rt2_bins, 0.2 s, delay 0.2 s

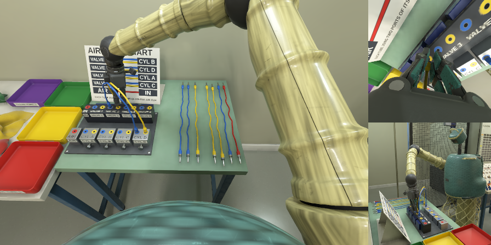R 705 304 939, -7 16 -98, -91 -43 0, 13. Camera 128 1 1454, 65 1 -76, 2 -100 0

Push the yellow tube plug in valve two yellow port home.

0 128 128 125 128 128 128 255
